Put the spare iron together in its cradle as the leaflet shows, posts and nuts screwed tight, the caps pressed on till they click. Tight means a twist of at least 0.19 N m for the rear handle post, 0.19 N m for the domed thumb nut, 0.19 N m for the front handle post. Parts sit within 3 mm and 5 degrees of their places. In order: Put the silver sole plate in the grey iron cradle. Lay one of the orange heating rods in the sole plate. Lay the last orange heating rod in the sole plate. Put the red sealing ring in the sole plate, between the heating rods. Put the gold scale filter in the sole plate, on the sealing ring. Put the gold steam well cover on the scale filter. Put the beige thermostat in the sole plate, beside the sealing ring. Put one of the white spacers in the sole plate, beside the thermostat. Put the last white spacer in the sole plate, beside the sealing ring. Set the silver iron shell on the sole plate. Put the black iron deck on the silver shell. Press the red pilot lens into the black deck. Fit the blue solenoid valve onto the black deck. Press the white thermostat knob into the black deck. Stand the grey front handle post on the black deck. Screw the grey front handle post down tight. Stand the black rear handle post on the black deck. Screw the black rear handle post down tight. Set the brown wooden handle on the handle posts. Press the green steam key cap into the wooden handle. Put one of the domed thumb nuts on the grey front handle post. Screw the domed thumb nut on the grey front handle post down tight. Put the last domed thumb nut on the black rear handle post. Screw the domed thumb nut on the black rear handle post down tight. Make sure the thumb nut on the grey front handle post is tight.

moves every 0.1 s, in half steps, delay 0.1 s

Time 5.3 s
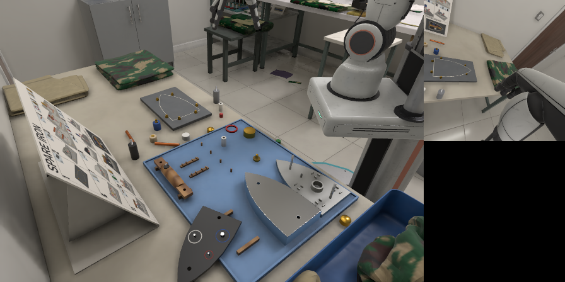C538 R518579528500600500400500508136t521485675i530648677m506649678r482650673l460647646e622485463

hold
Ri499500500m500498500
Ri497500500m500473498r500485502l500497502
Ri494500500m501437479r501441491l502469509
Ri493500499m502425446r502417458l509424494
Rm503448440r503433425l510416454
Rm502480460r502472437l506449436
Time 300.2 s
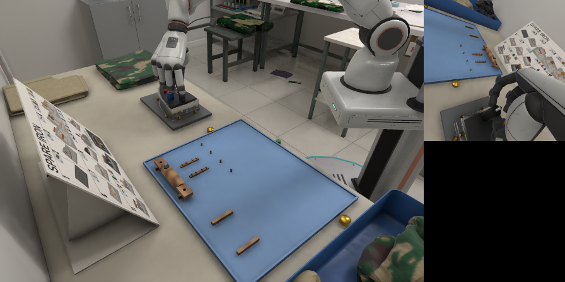C538 R467617464500600500475500403003t513548655i535582656m509563599r486559588l470557579e566516487

Rt510504497i495496497
Rt510505497i495495497
Rt509506497i495495497
Rt508507497
Rt504499500i497501500
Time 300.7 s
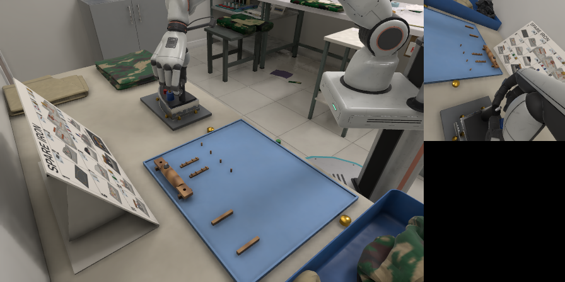C538 R467617464500600500475500403008t522545655i526585656m509563599r486559588l470557579e566516487

Rt502497500i499504500
Rt502496500i500505500
Rt498497500i503504500
Rt492500500i508501500
Rt487503500i512497500
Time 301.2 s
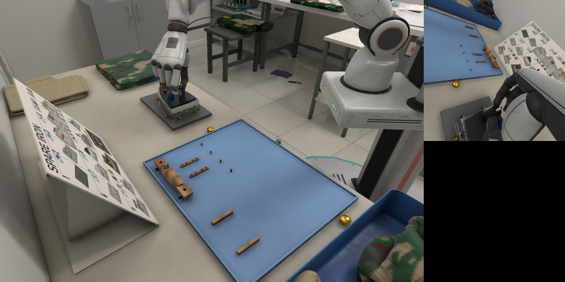C538 R467617464500600500475500403015t520541655i529591656m509563599r486559588l470557579e566516487

Rt487506500i512494500
Rt493506499i507494499
Rt500507499i500493499
Rt505509498i495492498
Rt506509499i495492498
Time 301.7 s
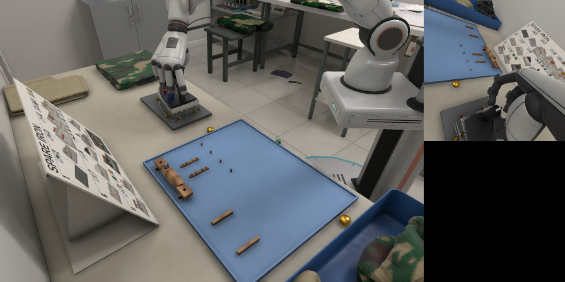C538 R467617464500600500475500403001t510550654i539581655m509563599r486559588l470557579e566516487

Rt506505499i496495498
Rt506504499
R502500500t507504498i495496497
Rt509504497i495496497
Rt510504497i494496497
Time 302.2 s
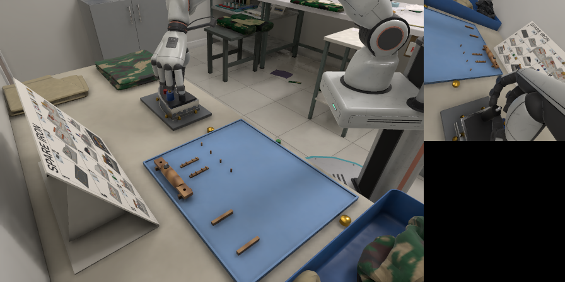C538 R467617464500600500475500403004t513548655i535583656m509563599r486559588l470557579e566516487

Rt510505497i494496497
Rt510506497i495495497
Ri496495497
Rt507507497
Rt503498500i499503500
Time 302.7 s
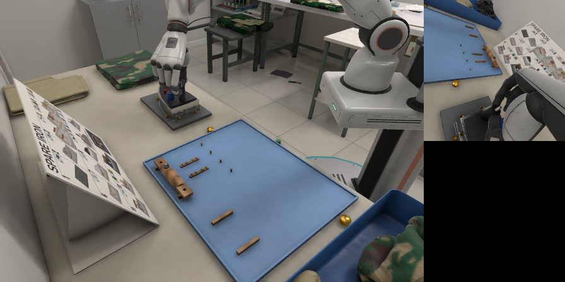C538 R467617464500600500475500403008t522545654i526585656m509563599r486559588l470557579e566517487

Rt502495500i500505500
Rt500496500i501505500
Rt494498500i505502500
Rt489502500i511498500
Rt487505500i513495500
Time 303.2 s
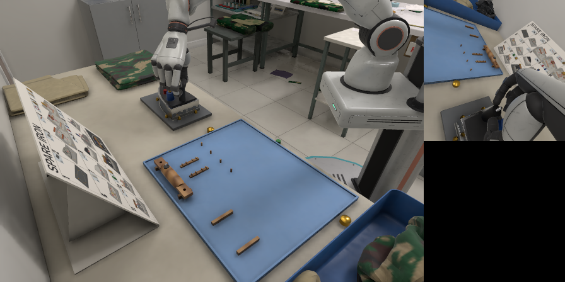C538 R467617464500600500475500403014t517541654i532590656m509563599r486559588l470557579e566516487

Rt490506500i509494500
Rt496507499i502494499
Rt503508498i497492498
Rt506509498i495491497
Rt507506499i496494498
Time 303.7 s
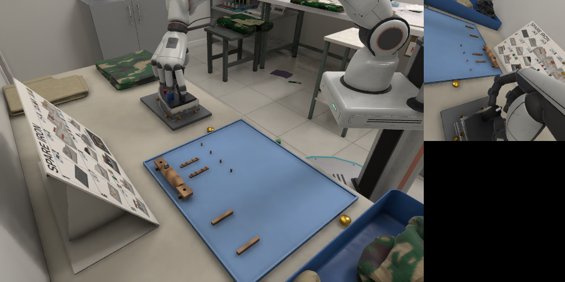C538 R467617464500600500475500403000t510550654i539580655m509563599r486559588l470557579e566516487

Rt506505499
Rt507504499i495496498
Rt508504498i494496497
Rt509504497i494496497
Rt510504497i494496497
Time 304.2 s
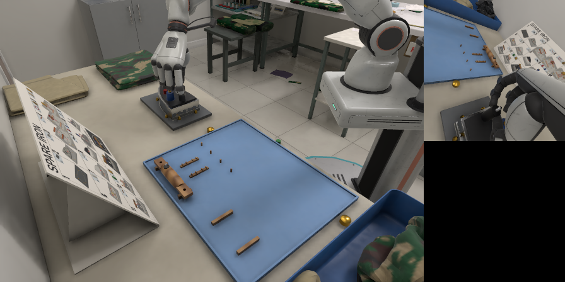C538 R467617464500600500475500403005t514547655i533583656m509563599r486559588l470557579e566516487

Rt510505497i495495497
Rt509506497i495495497
Rt508507497
Rt504499500i498502500
Rt502496500i500505500
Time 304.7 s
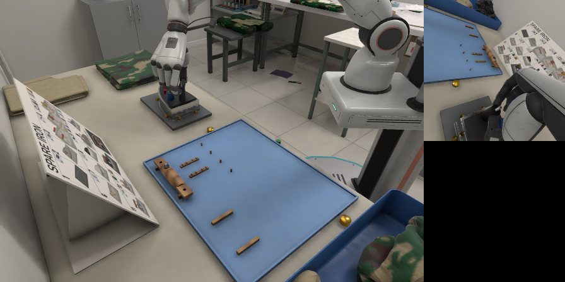C538 R467617464500600500475500403009t523544655i525586656m509563599r486559588l470557579e566517487

Rt501496500i500505500
Rt497497500i504503500
Rt491500500i509500500
Rt487504500i513496500
Rt487506500i511494500
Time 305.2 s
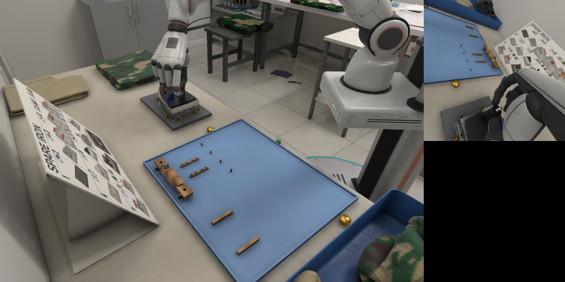C538 R467617464500600500475500403013t515542655i535589656m509563599r486559588l470557579e566516487

Rt494507500i505494500
Rt501508499i499493499
Rt506509498i495492497
Rt507506499i495493498
Ri496495498
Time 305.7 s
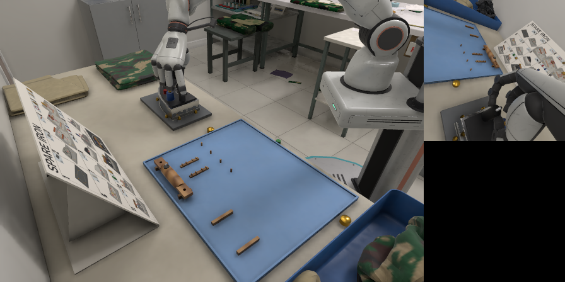C538 R467617464500600500475500403001t511550654i538581656m509563599r486559588l470557579e566516487

Rt507504498
Rt507504497i495496497
Rt508504497i494496497
Rt509504497i494496497
Rt510505497i495496497
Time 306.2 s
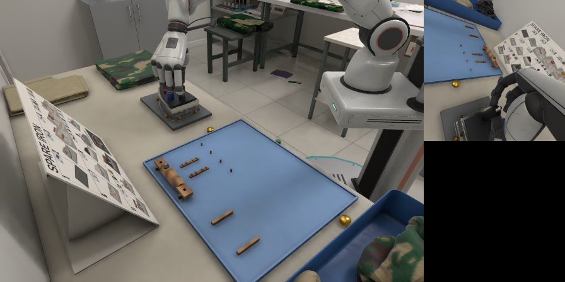C538 R467617464500600500475500403006t516546655i532584656m509563599r486559588l470557579e566516487

Rt510506497i496495497
Ri496495497
Rt504500500i497501500
Rt503497500i499503500
R504498500t502495500i500505500
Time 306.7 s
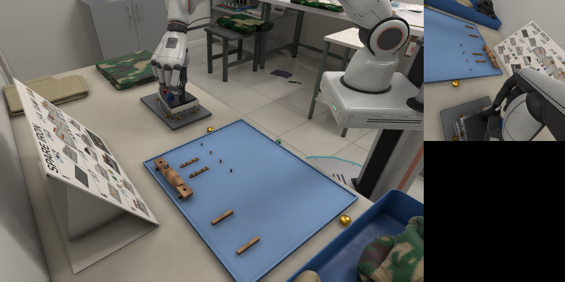C538 R467617464500600500475500403010t523543655i526587656m509563599r486559588l470557579e566516487

Rt500497500i502504500
Rt493499500i506502500
Rt487503500i511497500
Rt486506500i512494500
Rt491507499i508494499
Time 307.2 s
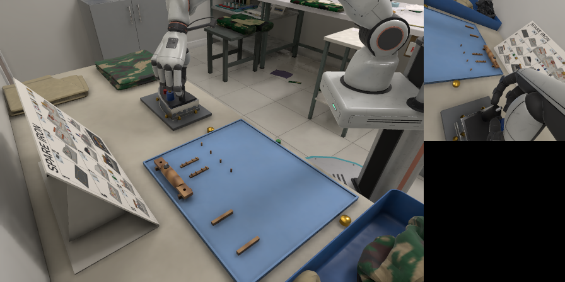C538 R467617464500600500475500403011t511543655i537587656m509563599r486559588l470557579e566516487

Rt499507499i502494499
Rt505508498i497492498
Rt507509498i495492498
Rt506505499
Rt506504499i495495498
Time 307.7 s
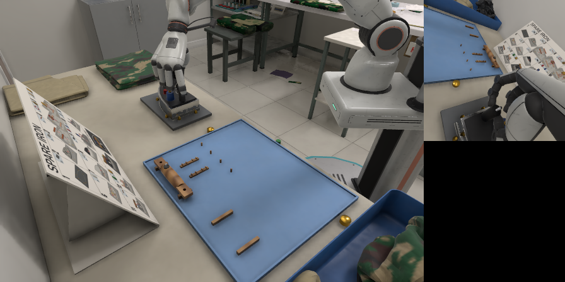C538 R467617464500600500475500403000t511550654i538581656m509563599r486559588l470557579e566516487

Rt507504498i495496497
Rt508504498i494496497
Rt509504498i494496497
Rt510505497i495496497
Rt509505497i495495497
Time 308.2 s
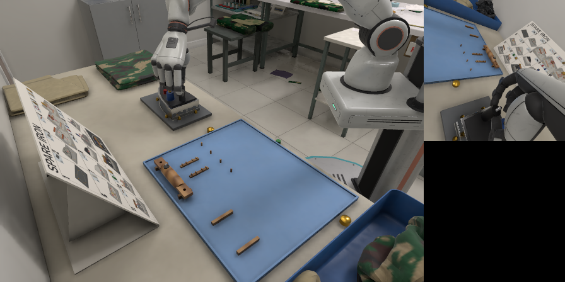C538 R467617464500600500475500403006t517546655i531584656m509563599r486559588l470557579e566516487

Rt509506497i496495497
hold
Rt503499500i498502500
Rt501496500i499505500
Rt500495500i500505500
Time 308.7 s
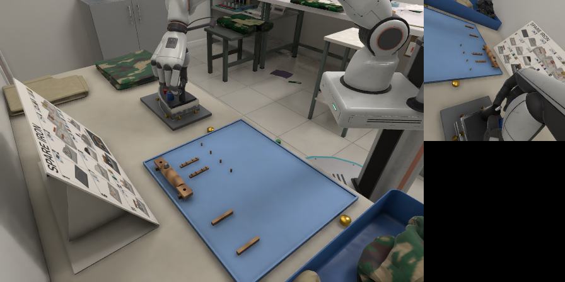C538 R467617464500600500475500403011t523543655i525588656m509563599r486559588l470557579e566516488

Rt496497500i505503500
Rt490501500i510499500
Rt487505500i513495500
Rt489506500i511494500
Rt496507499i504494499
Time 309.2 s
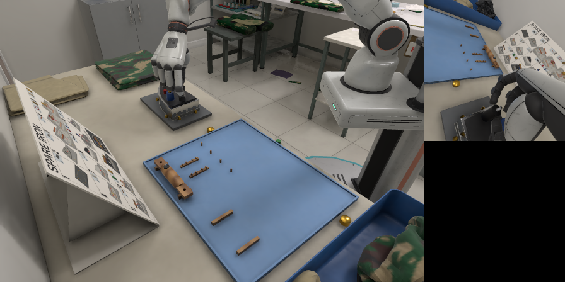C538 R467617464500600500475500403009t510545655i540586656m509563599r486559588l470557579e566516487

Rt502508498i498493498
Rt506509498i495491497
Rt506506499i495493498
Rt506505499i496495498
Rt507504499i496496498
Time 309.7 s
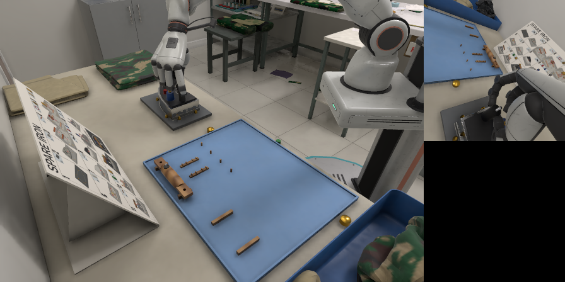C538 R467617464500600500475500403001t511550654i538581656m509563599r486559588l470557579e566516487

Rt508504498i495496497
Rt509504497i494496497
Rt510504497i494496497
Rt510505497i495495497
Rt509506497i495495497
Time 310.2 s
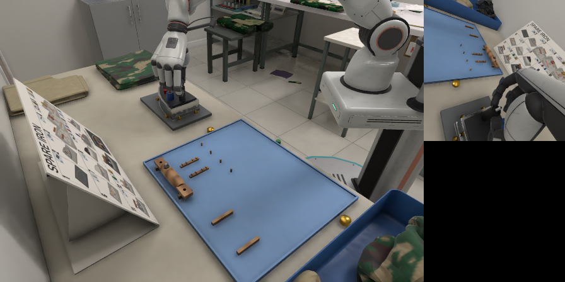C538 R467617464500600500475500403007t519546655i530584656m509563599r486559588l470557579e566516487

Rt508507497
Rt504499500i497501500
Rt502497500i499504500
Rt501495500i500505500
Rt498497500i503504500
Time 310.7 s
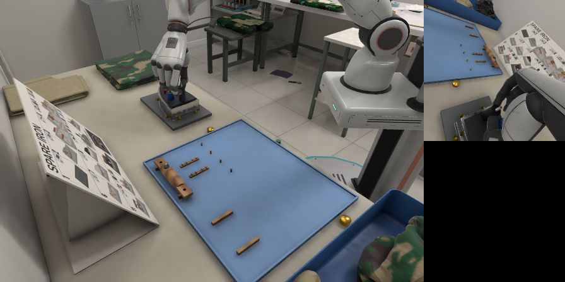C538 R467617464500600500475500403013t524542655i526589656m509563599r486559588l470557579e566516487

R502498500t492500500i508500500
Rt487504500i512496500
Rt487506500i512494500
Rt493506499i507494499
Rt500507499i500494499
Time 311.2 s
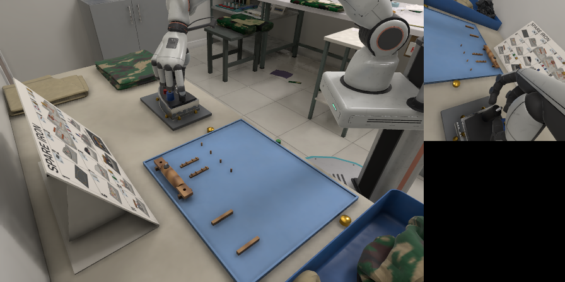C538 R467617464500600500475500403007t509546654i541585656m509563599r486559588l470557579e566516487

Rt505509498i495492498
Rt506509499i495492498
Rt506505499i496495498
Rt507505498
Rt508504498i495496497
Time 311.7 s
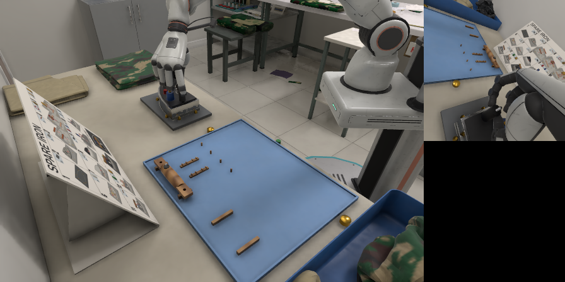C538 R467617464500600500475500403002t511549655i537581656m509563599r486559588l470557579e566516487

Rt508504498i494496497
Rt509504497i494496497
Rt509505497i494496497
Rt510506497i495495497
Rt509507497i496495497
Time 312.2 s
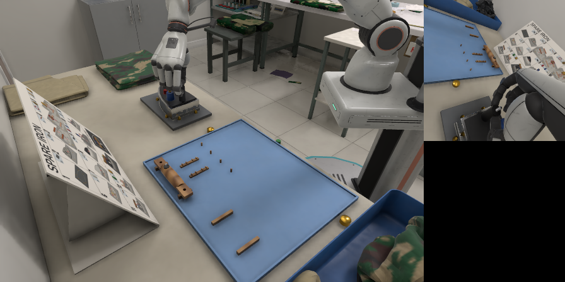C538 R467617464500600500475500403007t519545655i528585656m509563599r486559588l470557579e566516487

hold
Rt503498500i499502500
Rt501495500i499505500
Rt500496500i501505500
R502498500t495498500i506502500
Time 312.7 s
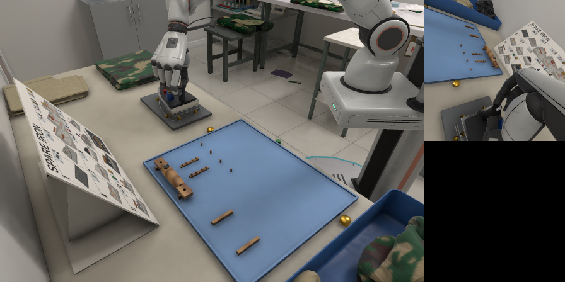C538 R468617464500600500475500403014t524541655i526590656m509563599r486559588l470557579e566516487

Rt489502500i511498500
Rt486505500i513495500
Rt490506499i509494499
Rt497507499i503494499
Rt503508498i497492498
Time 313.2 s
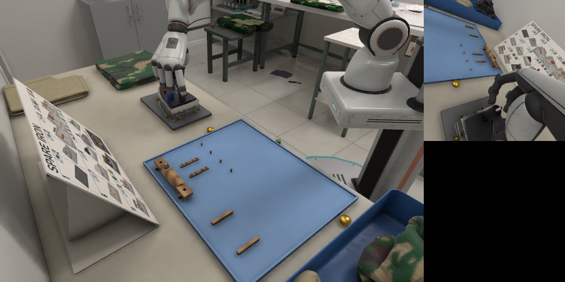C538 R467617464500600500475500403005t509547654i541584655m509563599r486559588l470557579e566516487

Rt506509499i494491498
Rt506506499i495494498
Rt506505499
Rt507504498i496496497
Rt508504498i495496497
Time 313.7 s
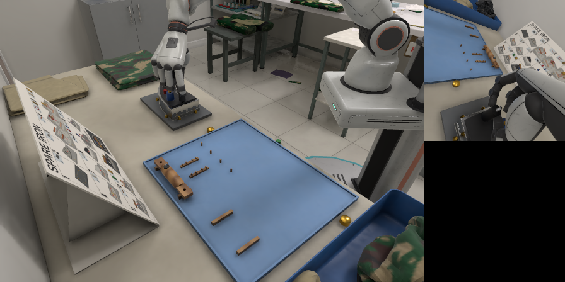C538 R467617464500600500475500403002t512549655i537581656m509563599r486559588l470557579e566516487

Rt509504498i494496497
Rt510504497i494496497
Rt510505497i494495497
Rt509506497i495495497
Rt508507497
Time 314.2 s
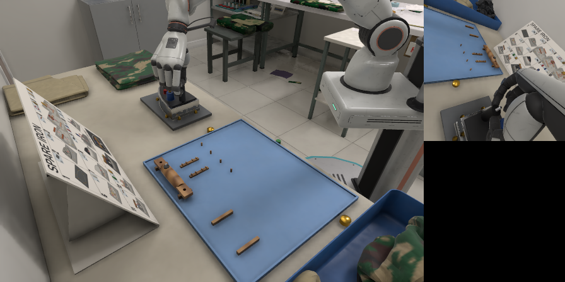C538 R467617464500600500475500403008t521545655i527585656m509563599r486559588l470557579e566517487

Rt503499500i498501500
Rt502496500i500504500
Rt500496500i500505500
Rt497497500i504503500
Rt491500500i509500500
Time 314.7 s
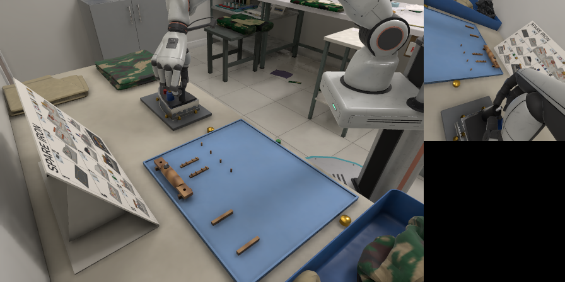C538 R467617464500600500475500403015t523541655i527590656m509563599r486559588l470557579e566516487

Rt487504500i513496500
Rt487506500i511494500
Rt494507499i505494499
Rt501508499i499493499
Rt506509498i495492498
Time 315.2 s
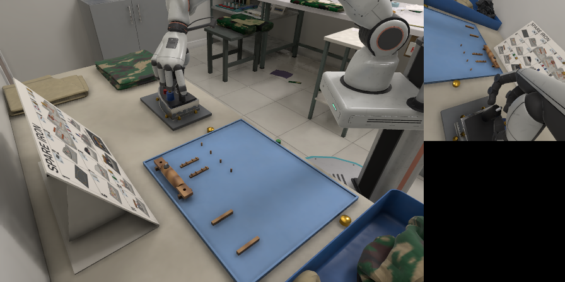C538 R467617464500600500475500403003t509549654i540582655m509563599r486559588l470557579e566516487

Rt507506499i495493498
hold
Rt507504498i496495497
Rt507504498i495496497
Rt509504498i494496497
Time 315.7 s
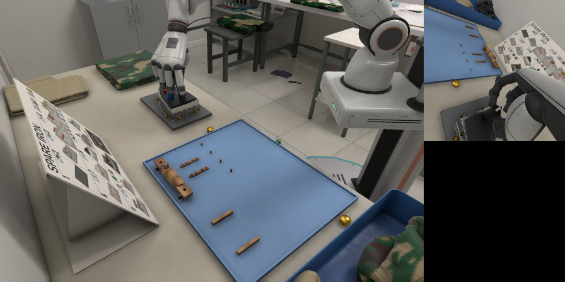C538 R467617464500600500475500403003t513548655i536582656m509563599r486559588l470557579e566516487

Rt509504498i494496497
Rt510505497i495496497
Rt509506497i495495497
Rt509506497i496494497
Rt505499500i497501500
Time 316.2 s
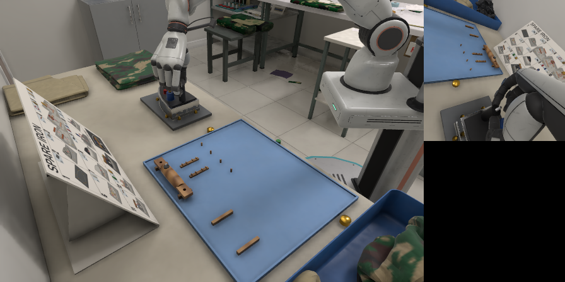C538 R467617464500600500475500403008t521545655i526585656m509563599r486559588l470557579e566517487

Rt503497500i499503500
Rt501496500i500505500
Rt499497499i502504499
Rt493499500i507501500
Rt488503500i512497500
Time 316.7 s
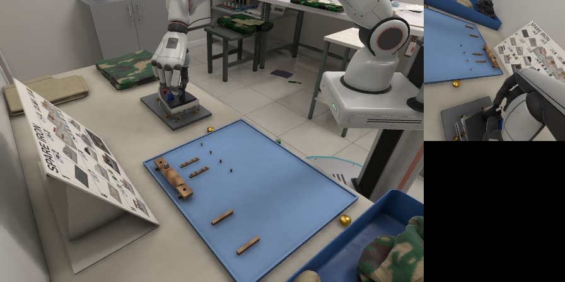C538 R467617464500600500475500403015t521541654i529590656m509563599r486559588l470557579e566516487

Rt486506500i512494500
Rt491506500i507494500
Rt498507499i501494499
Rt505508498i497492498
Rt506509498i495492497
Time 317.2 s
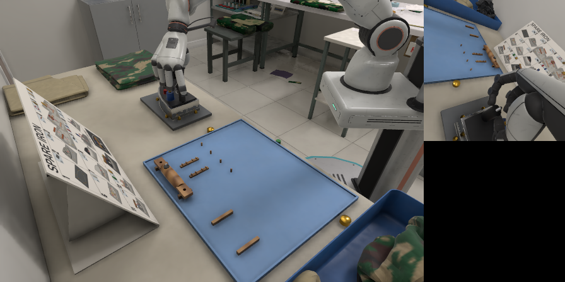C538 R467617464500600500475500403001t510550654i539581655m509563599r486559588l470557579e566516487

Rt506505499
Rt507504499i496495498
Rt508504498i496496497
Rt508504498i494496497
Rt509504498i494496497
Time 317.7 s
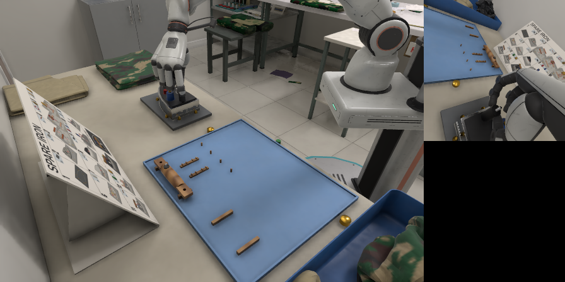C538 R467617464500600500475500403003t513548655i535583656m509563599r486559588l470557579e566516487

Rt510504497i494496497
Rt510505497i495495497
Rt509506497i495495497
Rt507507497
Rt503498500i498502500
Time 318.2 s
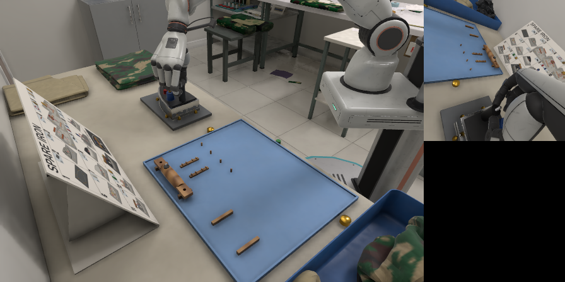C538 R467617464500600500475500403008t522545655i526585656m509563599r486559588l470557579e566517488

Rt502496500i500505500
Rt501495500i501505500
Rt496498500i505503500
Rt490501500i510499500
Rt486505500i512495500
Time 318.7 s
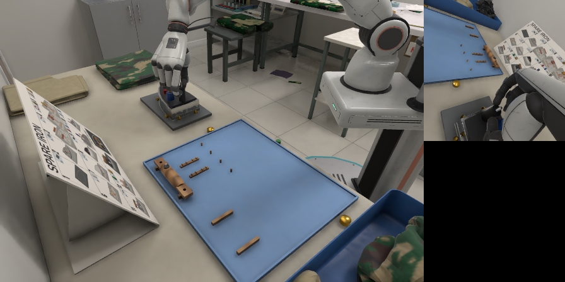C538 R467617464500600500475500403015t519541655i531590656m509563599r486559588l470557579e566516487

Rt488506500i510494500
Rt495507499i504494499
Rt502508498i498493498
Rt506509498i495491497
Rt507506499
